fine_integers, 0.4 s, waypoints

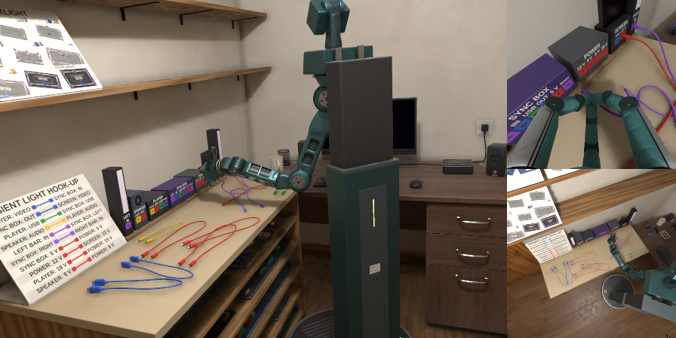R 519 380 926, 84 6 -55, -31 -77 -56, 0, tips 0 -8 151, 7 4 149, -7 4 149. Base. Camera -1302 870 1426, 90 -35 -25, -38 -92 -9
51892,38037,92583,-23458,7928,-12374,0,0,-834,15096,734,424,14928,-665,384,14857,0,0,0

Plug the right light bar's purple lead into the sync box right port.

54252,40339,91310,-24372,8416,-11943,0,0,-477,14926,-645,-364,13936,637,-359,13935,-1,0,1
